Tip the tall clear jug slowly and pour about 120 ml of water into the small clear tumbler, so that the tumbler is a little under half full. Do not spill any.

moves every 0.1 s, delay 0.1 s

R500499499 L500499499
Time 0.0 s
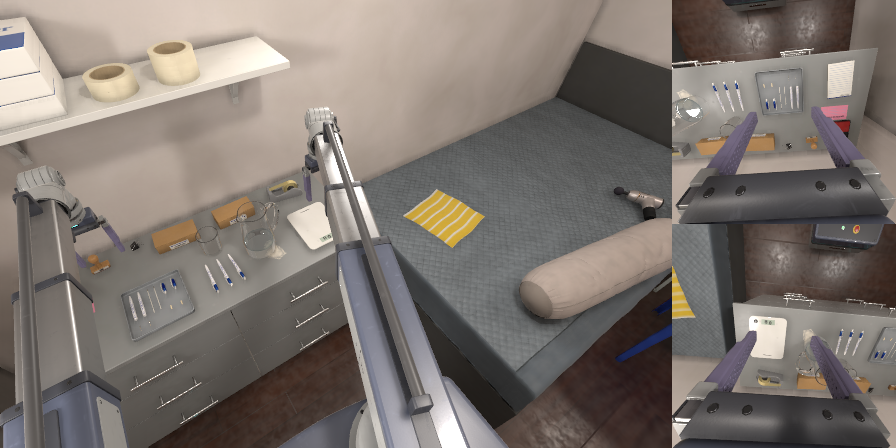C548 R493677441500600500416500446080e498614416 L354677381500600500416500445080e367614360

R499499502501499500500 L501499498
R498499506502497501500 L501499497502501501500
R496498512503494502500 L503499495503502502500
R493498517504491503500 L505498493504503503500
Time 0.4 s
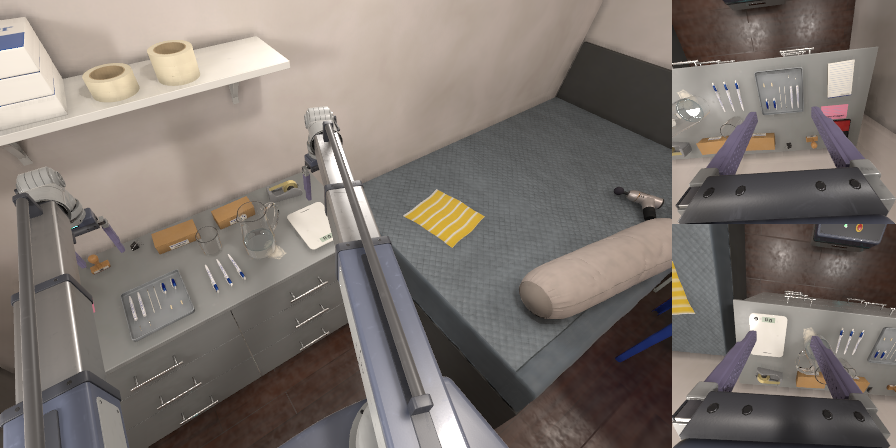C548 R492677444499600502418500442080e498614417 L354677381499600502416500446080e369614358

R490498523505489504500 L507498492506504504500
R487497526506487505500 L508497490507505504500
R484496528507485506500 L509497489508505504500
R483496527506485507500 L509496490508505504500
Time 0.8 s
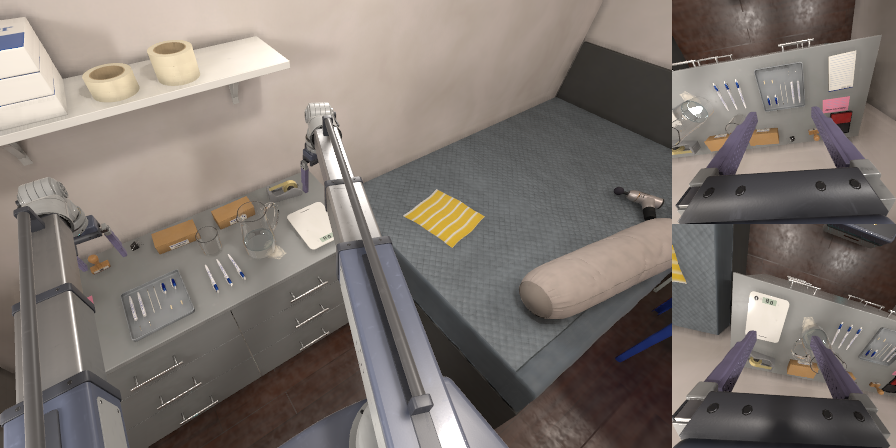C548 R487677453492599508429500430080e497614422 L357677378494599510413500451080e373614351

R482495525506485507500 L510495490508505504500
R481494523506485508500 L512495490508506504500
R481494520505485508500 L512494490508506504500
R480493519505485508500 L513493491509505504500
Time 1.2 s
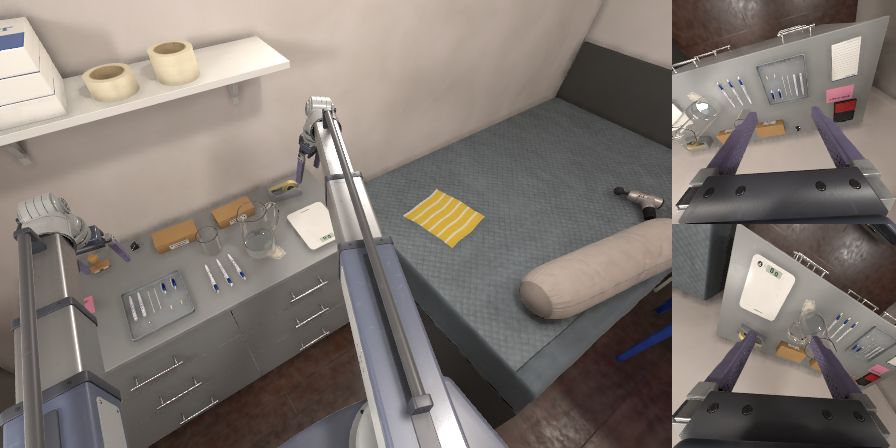C548 R479675465478597513448500414080e497614432 L362675373489597524409500460080e382614337

R480493517504486508500 L514493491509505504500
R480492515504486508500 L515492490508505503500
R480491513504485509500 L516492490508505503500
R480491511503485509500 L516491490509505503500
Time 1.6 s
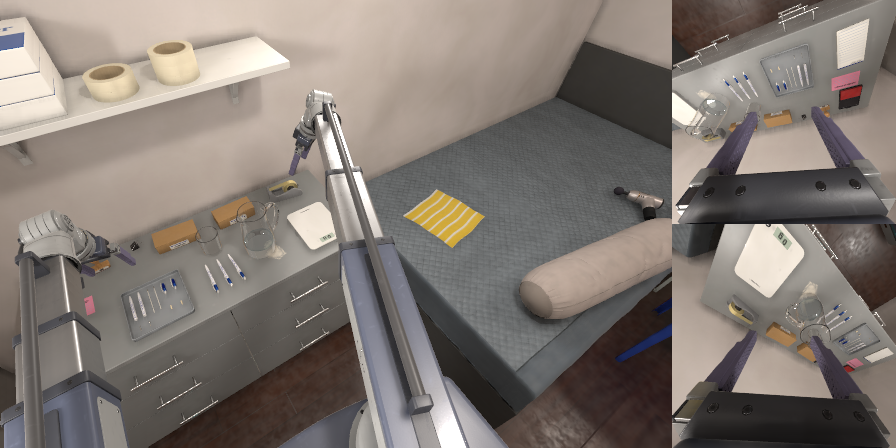C548 R470672472464592513468500405080e497614439 L368672370487592536406500466080e390614326

R480490508502485509500 L517491490509506503500
R480490506502485509500 L517490490509506502500
R481489503502485509500 L518489490509505502500
R483488502501485509500 L519489490509505502500
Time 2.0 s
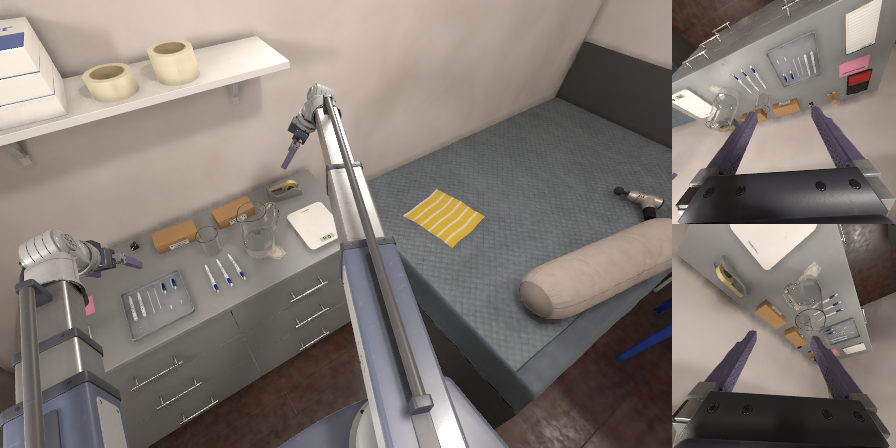C548 R462669475450586506490500401080e497614447 L375669366487586549403500474080e397614314

R484488500500485509500 L520488490509505502500
R485487499500485509500 L520488489509506502500
R487487496499485509500 L521487488509506502500
R489486495499485509500 L521487488509505502500
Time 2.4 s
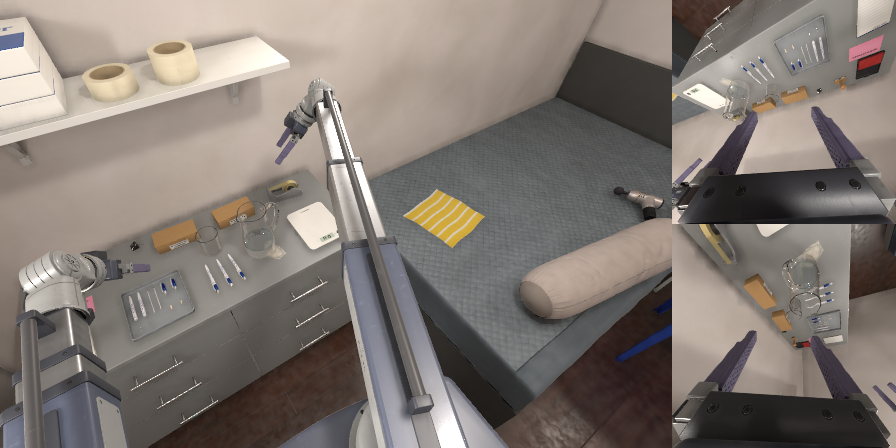C548 R456665475441580495509500400080e497614452 L383665362488580559402500481080e403614306

R491486494498486509500 L520487489508505501500
R494488494498488507500 L518489491507504501500
R496490495499491505500 L514491493506503500500
R498492496499494504500 L511493494504502500500
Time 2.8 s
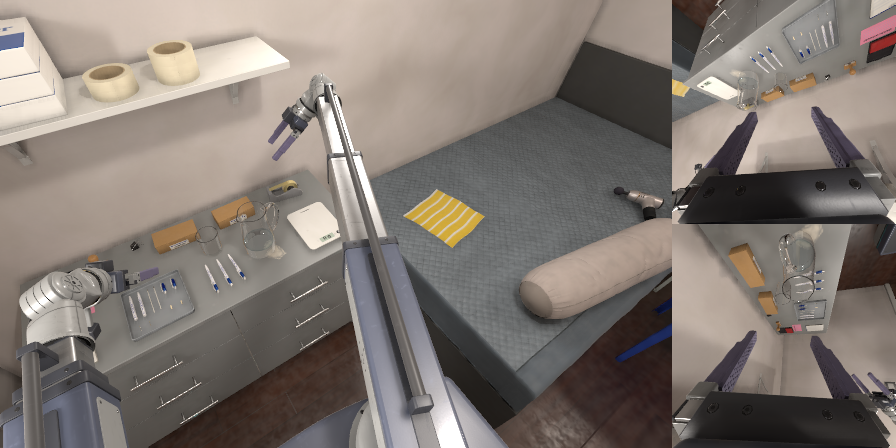C548 R452660473434572480529500404080e498614460 L391660358491572569401500487080e411614294

R499495497499496502500 L506495496502502500500
L502497498501501500500
hold
L500499499
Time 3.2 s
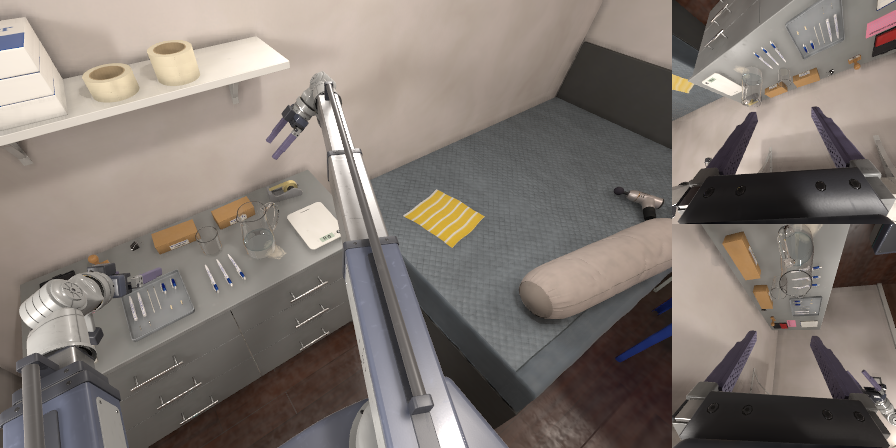C548 R452659472433571477532500405080e498614462 L393659357492571570401500489080e412614292

R500498499
hold
hold
hold
R500498499500500500500 L499499498
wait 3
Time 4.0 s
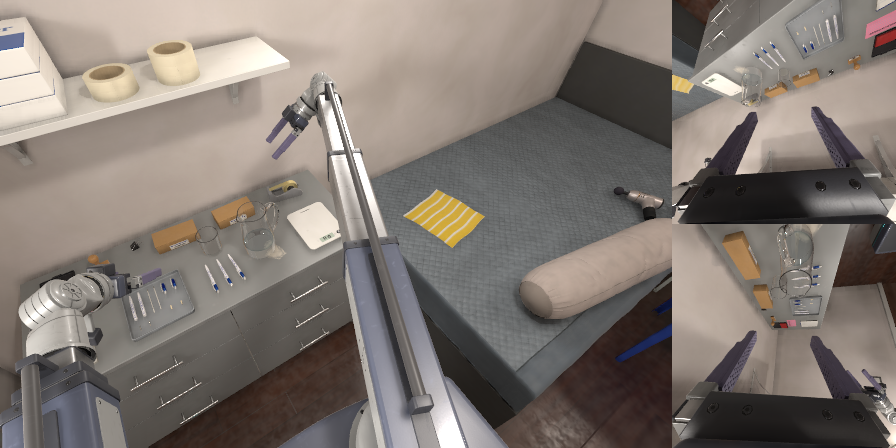C548 R452659472433571477532500405080e498614462 L393659357492571570401500489080e412614292

R500500499 L500500499
R500502499e500504499 L500502499e501504500
R500506499e500508499 L500506499e501508499
R500511499e501513500 L500511499e501513499
R500514499e500516500 L500515499e500516500
R500517499e500519500 L500518499e500519500
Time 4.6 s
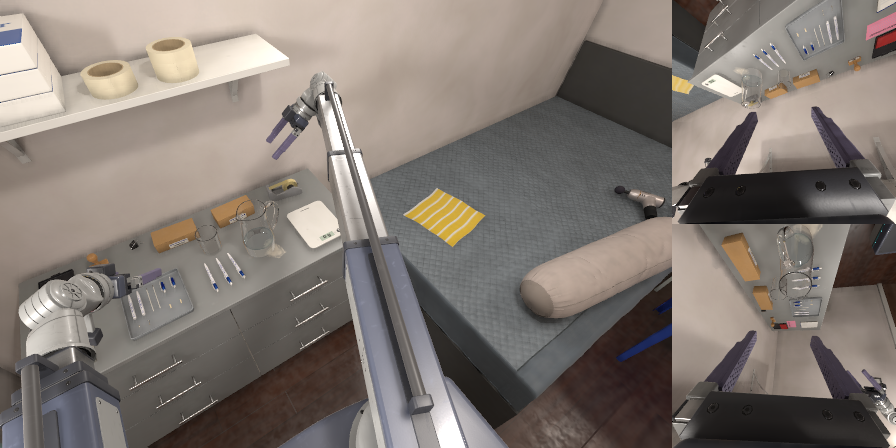C548 R452659472433571477532500405080e498615462 L393659357492571570401500489080e412615292

R500521499e499521499 L500521499e500521501
R500524499e498523499 L500525500e500523502
R499527499e497523499 L500528500e500523503
R499528499e497523499 L500528499e500523503
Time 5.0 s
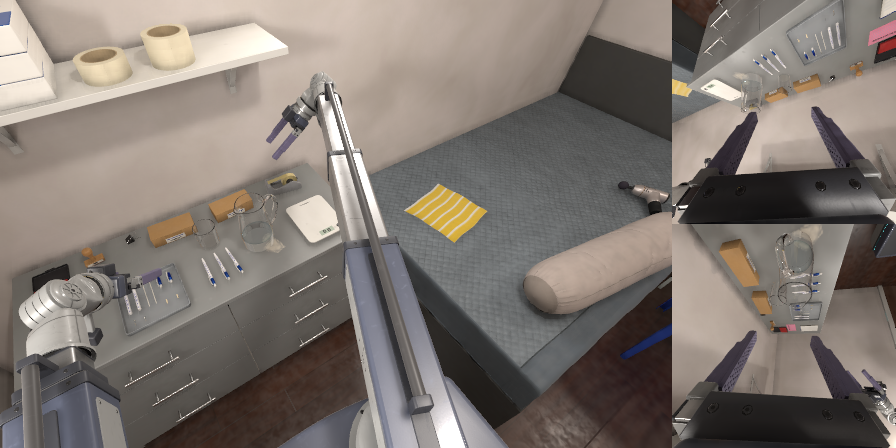C548 R452659472434571477532500405080e497616461 L393659357492572569401500489080e412616292

R500526499e498523499 L500526499e500523501
R500524499e500523500 L500524499e500523500
R500524499e500522500 L500525499e500522500
R500524499e500522500 L500525499e500522500
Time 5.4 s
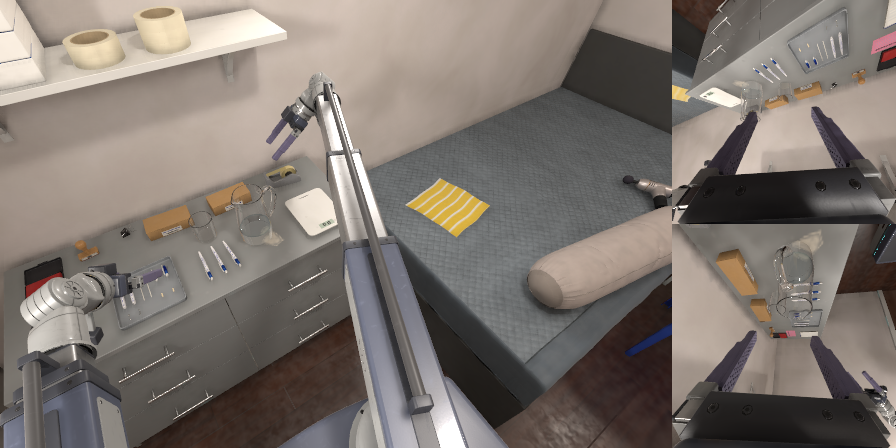C548 R452660472434572477532500405080e497616461 L393660357492572569401500489080e412616293

R500524499e500522500 L500524499e500522500
R500524499e500523500 L500524499e500523500
R500524499e500523500 L500525499e500523500
R500525500e500523500 L500525499e500523501
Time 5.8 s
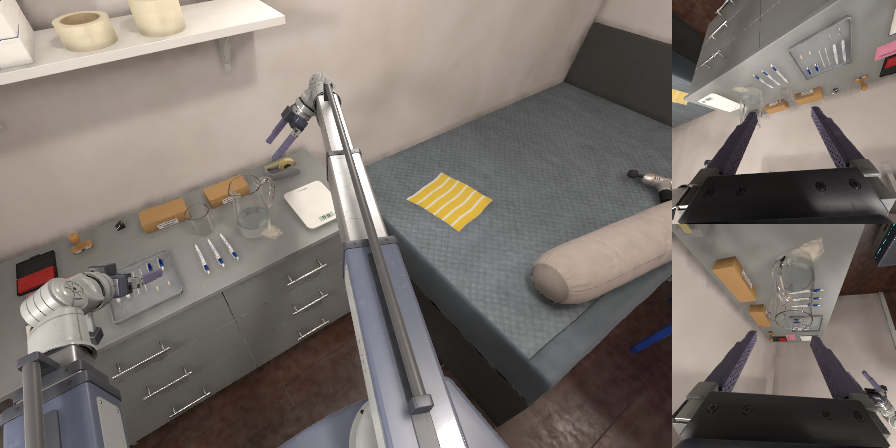C548 R452660472434572477532500405080e497614461 L393660357492572569401500489080e412614292

R500525500e500522500 L500525499e500522501
R500525499e500523500 L500525499e500523501
R500525499e500523499 L500526499e500523501
R500525499e499523499 L500526499e500523501
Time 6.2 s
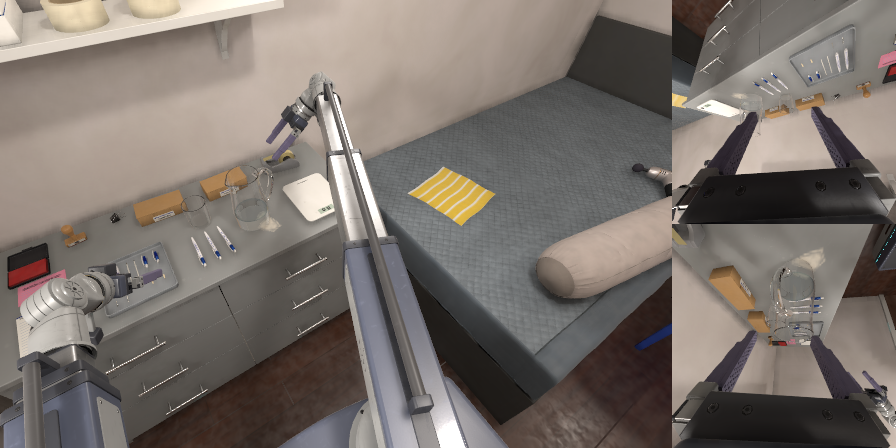C548 R452660472434572477532500405080e497616461 L393660357492572569401500489080e412616292

R500525499e499522500 L500525499e500522501
R500525499e499522499 L499525500e500522501
R500525499e500523500 L499525499e500523501
R500524500e500523500 L500525499e500523500
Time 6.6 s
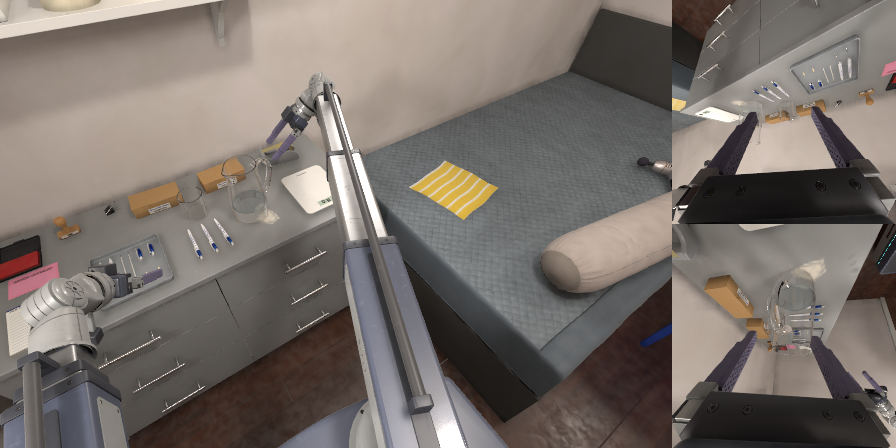C548 R452660472435572478532500405080e497616461 L393660357492572569401500489080e411616293

R500524500e500523500 L500524499e500523500
R500525499e500523500 L500525500e500523501
R500525499e499523499 L500526499e500523501
R500525499e499523499 L500526499e500523501
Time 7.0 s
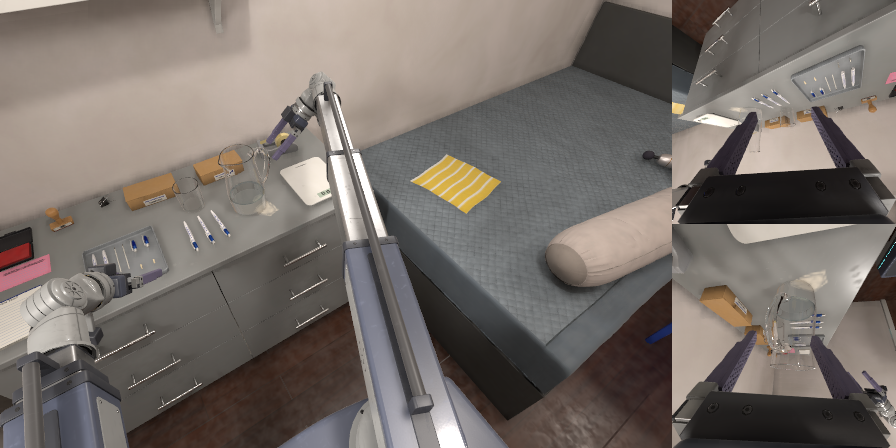C548 R452660472434572477532500405080e497616461 L393660357492572569401500489080e412616293

R500524499e500523500 L500524499e500523500
R500524499e500523500 L500524499e500523500
R500525500e500523500 L500525499e500523501
R500524500e500522500 L500525500e500522501
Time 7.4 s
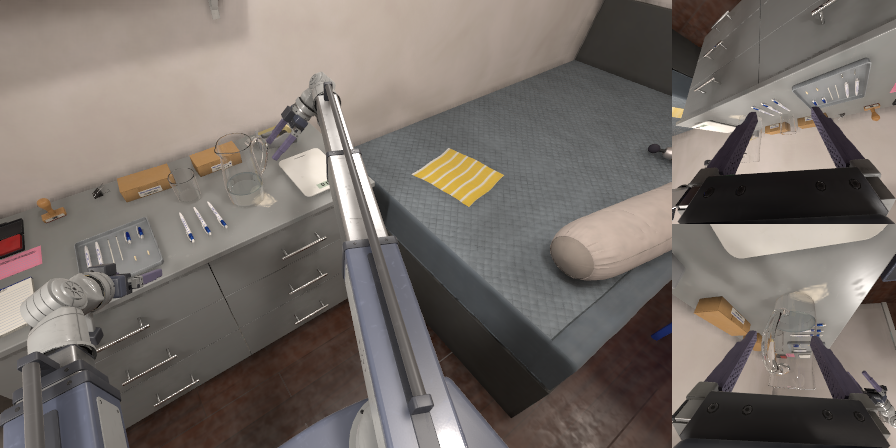C548 R452660472434572477532500405080e497614461 L393660357492572569401500489080e412614292

R500523499e500522500 L500524500e500522500
R500521499e502523500 L500521499e500523498
R500517499e503522501 L500517499e501522497
R500513499e502516500 L500513499e501516498
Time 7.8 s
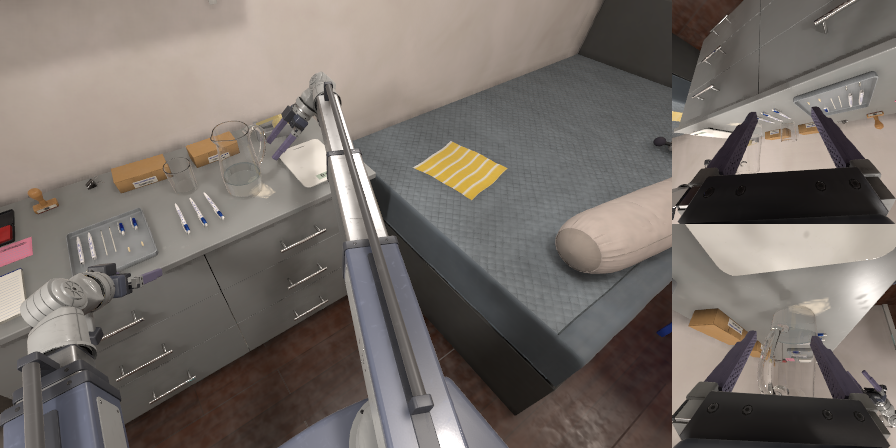C548 R452659472433571477532500405080e498615461 L393659357492571570401500489080e412615292

R500508499e501510500 L500509499e500510499
R500504500e500505500 L500504499e500505500
R500500500
hold
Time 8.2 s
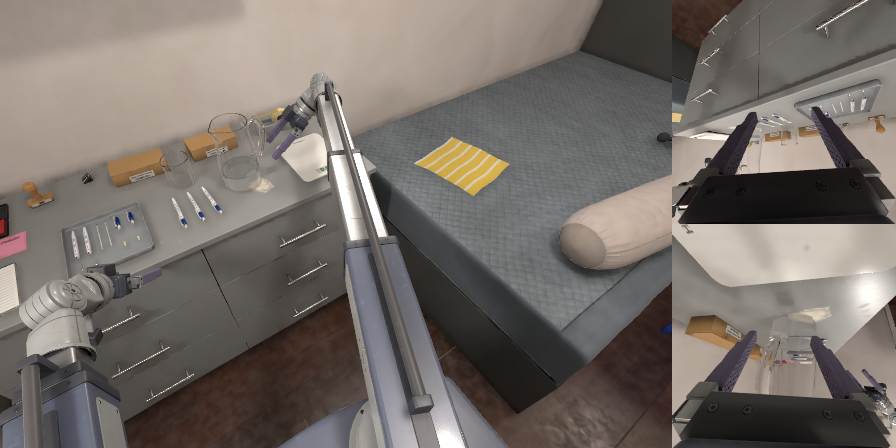C548 R452659472433571477532500405080e498614462 L393659357492571570401500489080e412614292

hold
hold
R495499498500499500500
R489499496500498500500
R484499493500497500500
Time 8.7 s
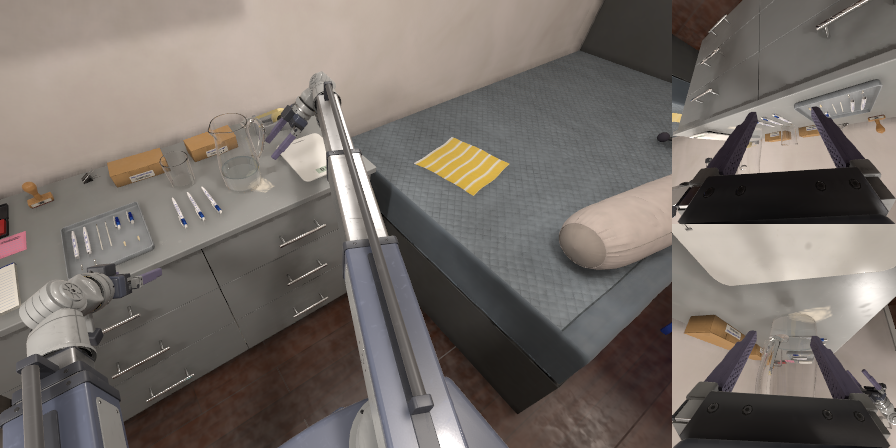C548 R451659472433571476533500406080e497614462 L393659357492571570401500489080e412614292

R483499491500496500500
R485498489500496500500
R490498490500497500497
R496499490
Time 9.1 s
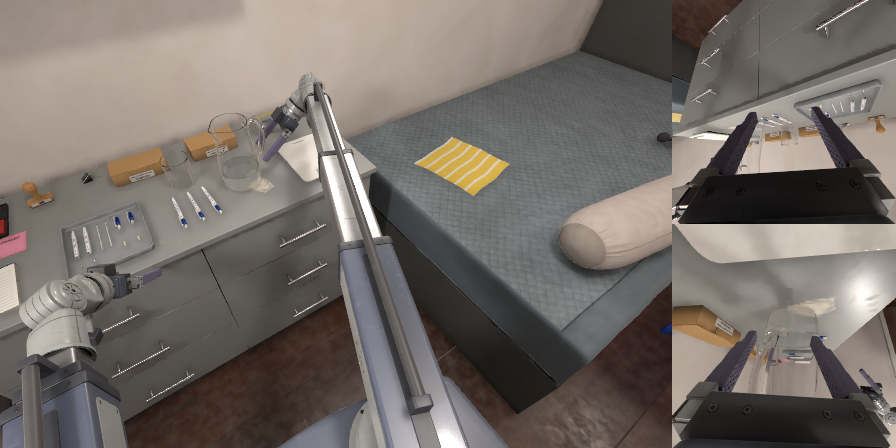C548 R444659468435571473538500408080e490614460 L393659357492571570401500489080e412614292

R501499491500499500490
R505498493
R506498494500500501481
R507498494
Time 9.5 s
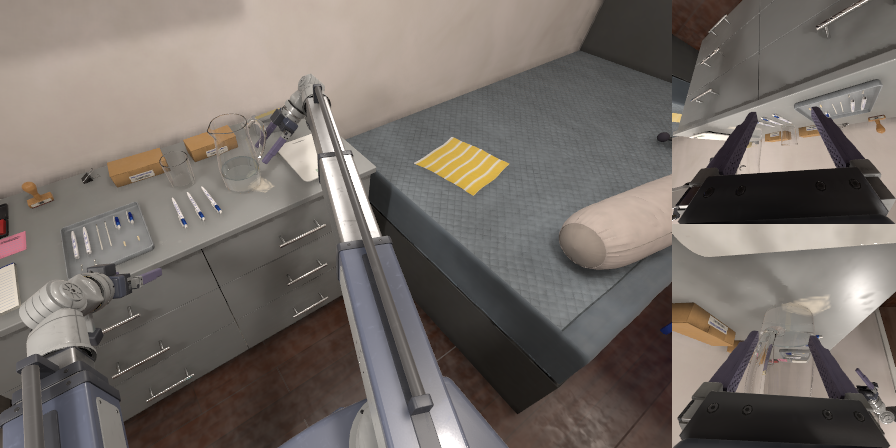C548 R445659465435571472539499408070e491614458 L393659357492571570401500489080e412614292

R507499493500500500487
R507499492
R506499492500499500495
R505499492
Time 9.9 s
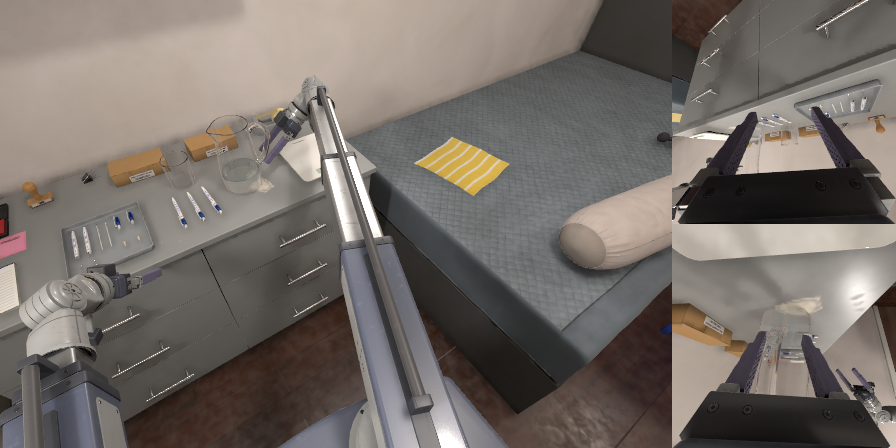C548 R448659462435571472539500408048e494614455 L393659357492571570401500489080e412614292

R503499494501499500496
R502499495
R501499496500499500500
hold
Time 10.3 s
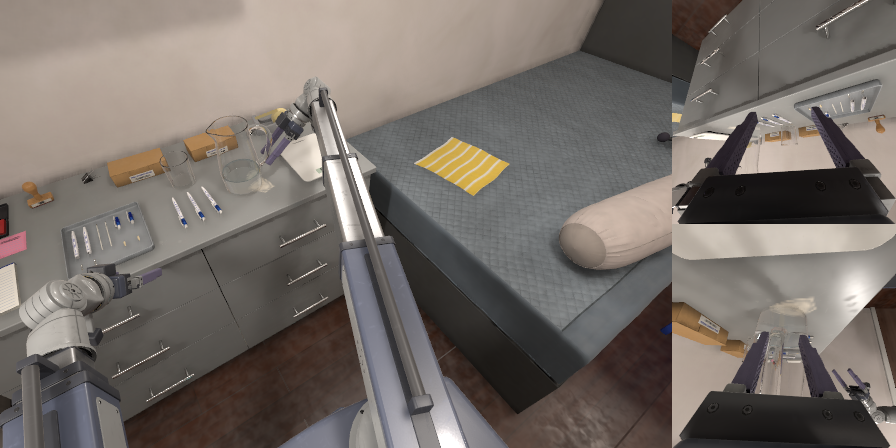C548 R449659460435571472540500408044e494614453 L393659357492571570401500489080e412614292

hold
R494499499500498500500
R489499498500496500500
R486499499500495500500
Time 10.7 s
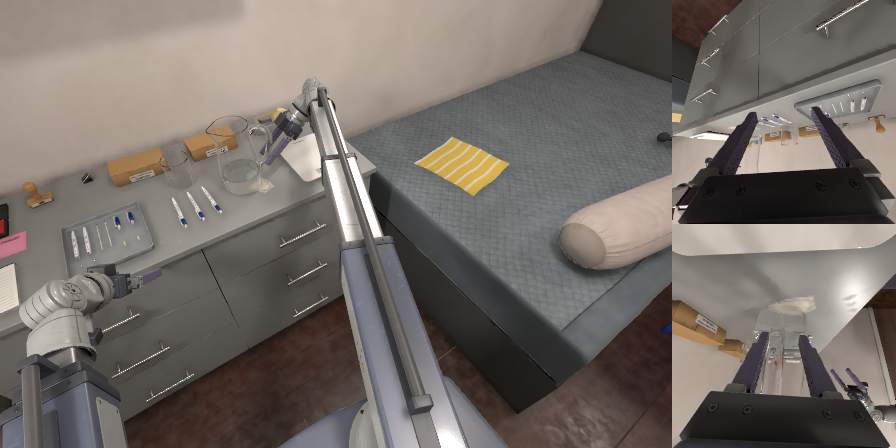C548 R447659460436571470543500410044e492614455 L393659357492571570401500489080e412614292

R488499499500495500500
R493499499
R497499499
hold
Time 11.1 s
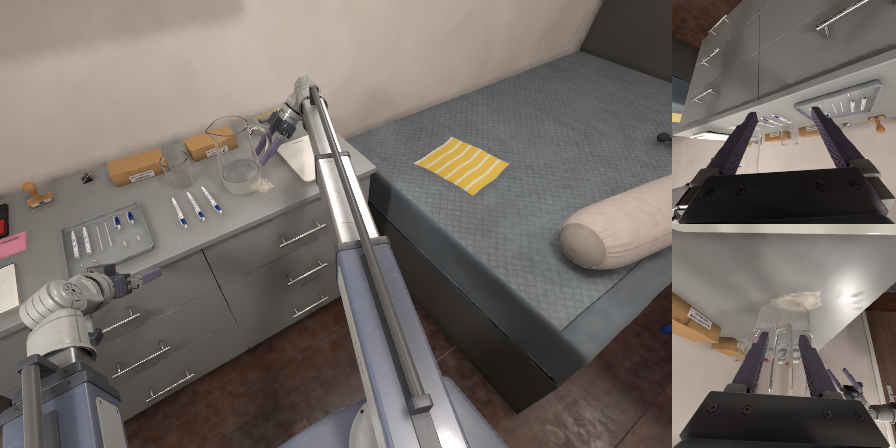C548 R444659460438571467547500412044e488614456 L393659357492571570401500489080e412614292

R499498499500499500460
R499498499500499500460
R499498499500500500460
R499498498500500500461
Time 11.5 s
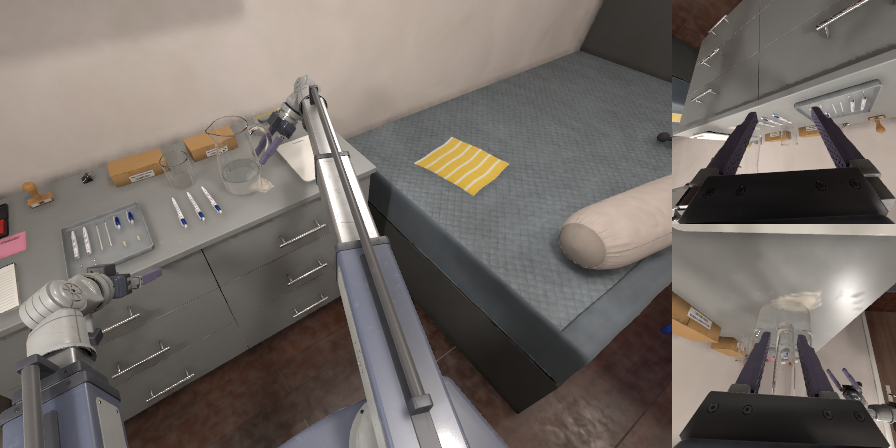C548 R444659460438571466547500412030e488614457 L393659357492571570401500489080e412614292

hold
hold
hold
hold
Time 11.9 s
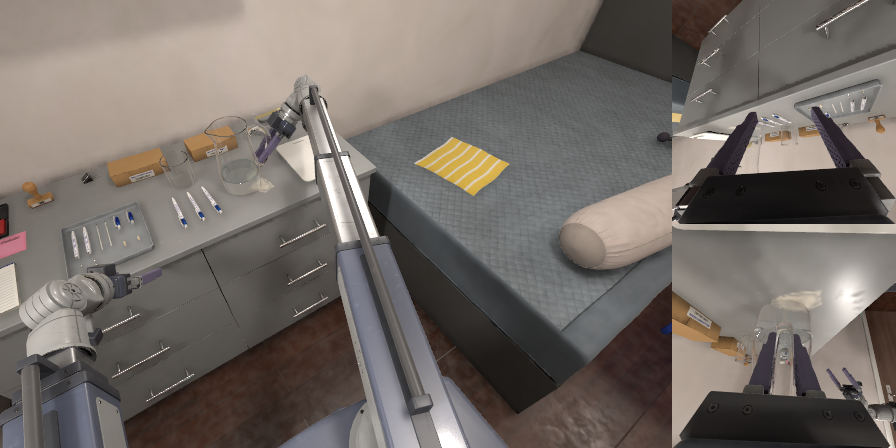C548 R444659460438571466547500412021e488614456 L393659357492571570401500489080e412614292

hold
hold
R499497499 L499497500
R499490499e500491500 L500490500e500491500
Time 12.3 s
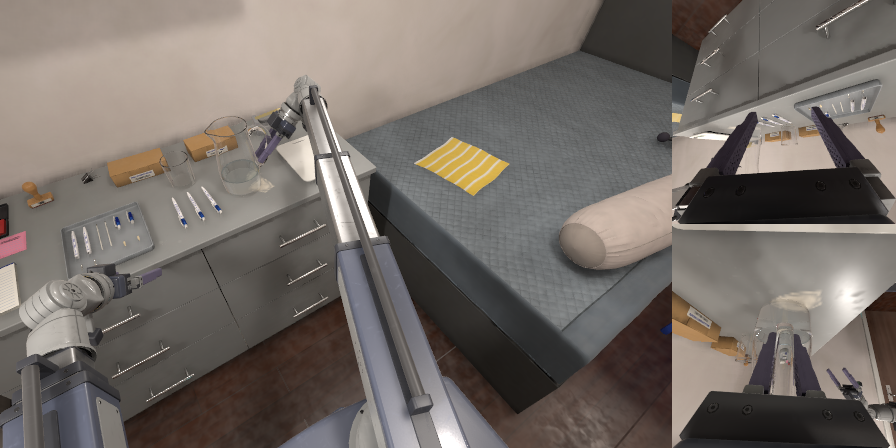C548 R444659460438571466547500412021e488614456 L393659357492571570401500489080e412614292

R500481499e500483500 L500482499e500483500
R500474499e503479501 L500477498e500479499
R501473498e505481502 L500479498e500481499
R501477499498500505500e505488503 L500486498e500488500
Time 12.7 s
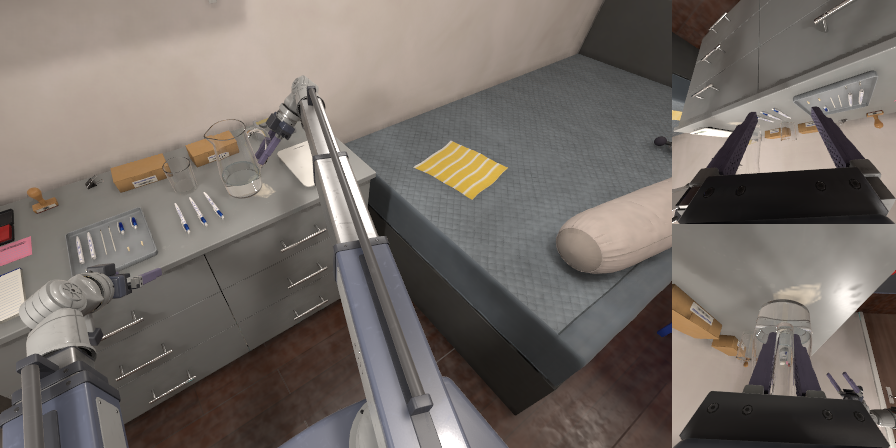C548 R444661460440573467547500412021e487615455 L393659357492571570401500489080e412615291

Re505496503 Le500496500
hold
L501499499
hold
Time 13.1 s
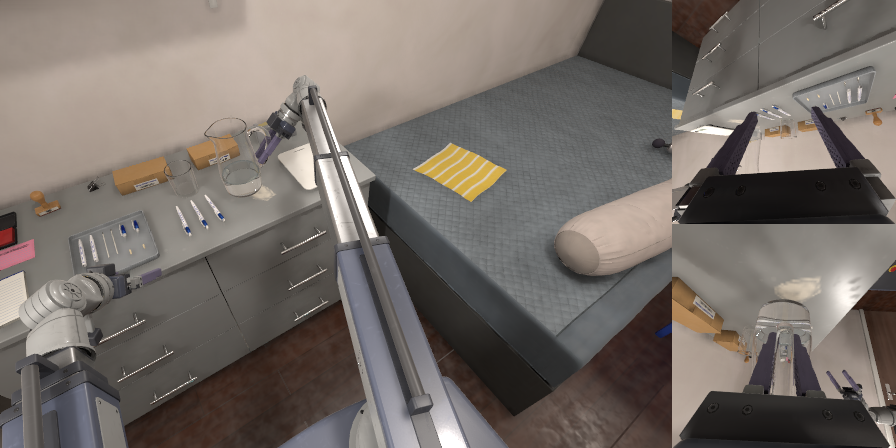C548 R444660460439572467547500412021e488614456 L393659357492571570401500489080e412614291

R501492499498500504500
R501492499
R501488499e504496502 L500494498e500496500
R500482498e503489501 L500487498e500489500
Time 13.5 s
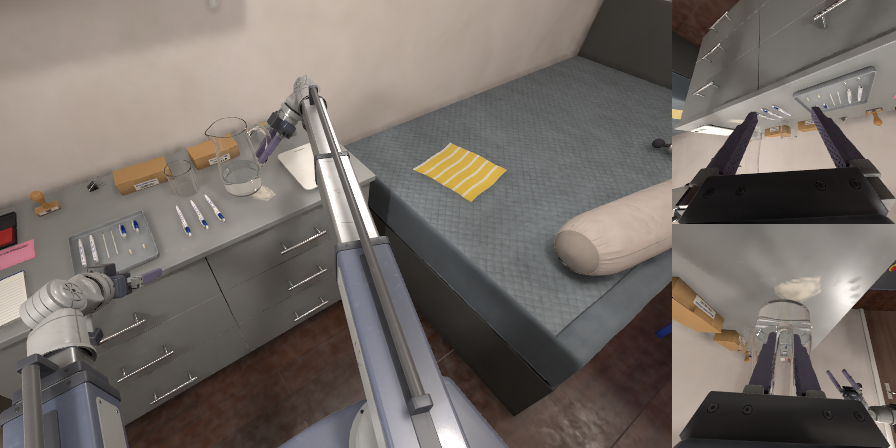C548 R444660460438571467547500412021e488614456 L393659357492571570401500489080e412614291

R500474498e503482501 L500479498e500482499
R500467498e504478502 L500473499e500478498
R500463498498500504500e506477503 L500468499e501477497
R501464498e506477503 L500469498e501477497
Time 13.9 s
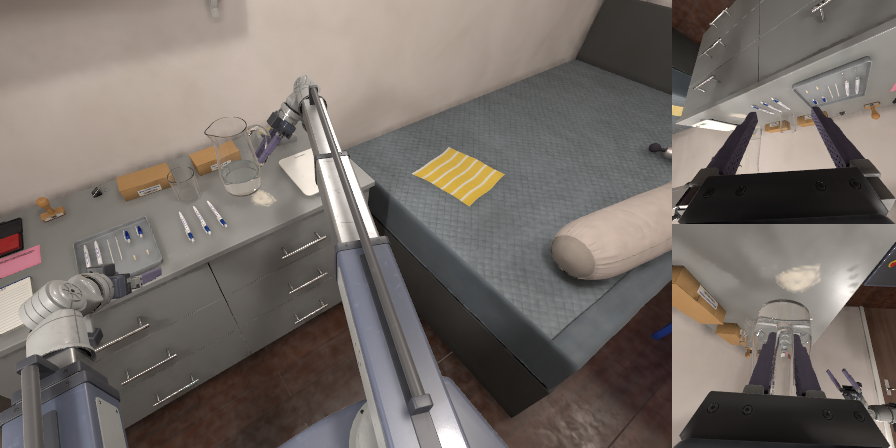C548 R444659460438570466548500412021e488616456 L393659357492570571401500489080e412616291

R501466499e504478502 L501471498e501478498
R500467499e503477501 L501471499e501477499
R500467498e503477501 L500472499e500477499
R501469498e502477500 L500473498e500477500
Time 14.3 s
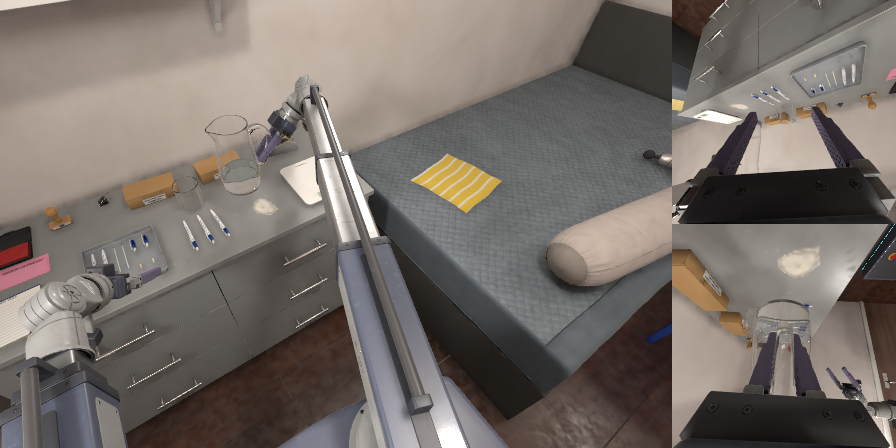C548 R444658460437570466547500412021e489616457 L393658357492569572401500489080e412616290

R501469498e503478501 L500473498e500478500
R500469499e502477501 L501473498e500477500
R500472498e501477500 L500477498e500477502
R500480498e501484500 L500484498e500484502
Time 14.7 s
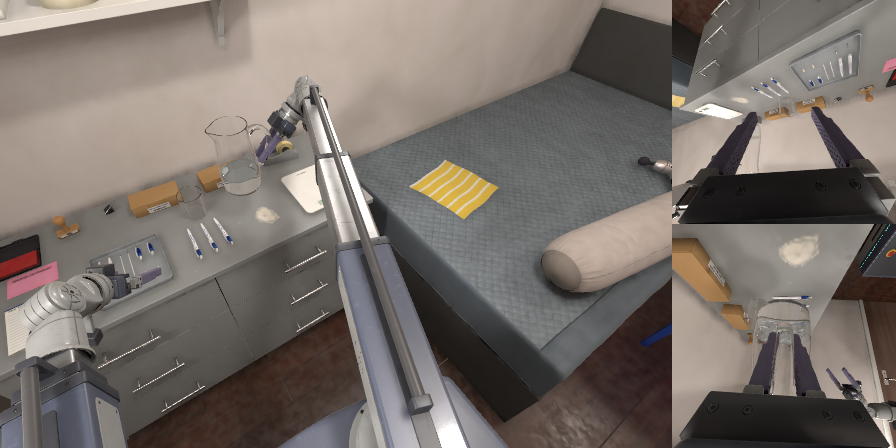C548 R444659460438571466547500412021e488614456 L393659357492570571401500489080e412614291

R501488498e500493499 Le500493502
R501493499e501499500
Re501500500
hold
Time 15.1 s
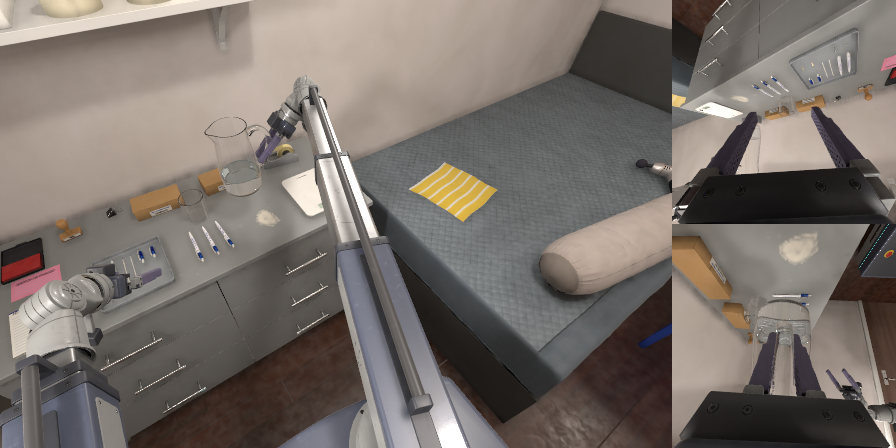C548 R444659460438571466548500412021e488614456 L393659357492571570401500489080e412614291

hold
hold
R500493498498501503500
R499495498498501502500
